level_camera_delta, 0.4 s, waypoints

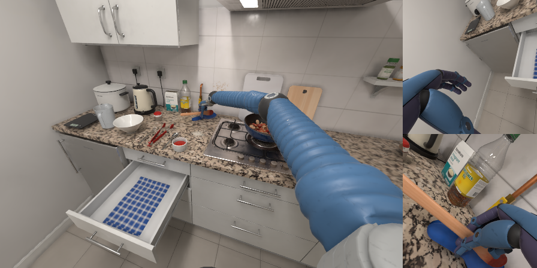R 8 524 1094, -16 98 15, -37 -20 91, 0, tips 15 27 145, 23 39 142, 6 39 142, -9 36 58. L -598 367 165, 0 100 0, 59 0 -81, 116, tips 15 27 139, 23 -111 142, 6 -111 142, -10 -112 137. Camera 1464, 1 54 84, 100 -1 0

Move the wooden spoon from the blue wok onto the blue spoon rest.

R500506500501499500500t502506500i497493496m500497498r500500500 L501500500500500500500
